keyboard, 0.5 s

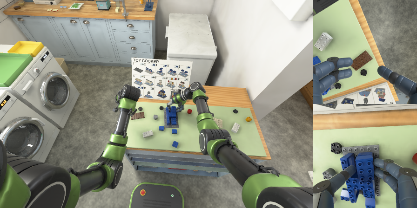R 122 835 525, -20 98 0, 98 20 0, 35, tips 0 -26 145, 12 26 146, -12 26 147. L -179 747 455, 0 100 0, -82 0 57, 44, tips 0 31 129, 12 -30 130, -12 -30 131. Base. Camera 898, 0 83 56, 100 0 0

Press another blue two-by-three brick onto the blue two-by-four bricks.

R> a2 r21 q1 l6 x2 thumb 0 2 0 index 0 -2 0 middle 0 -2 0
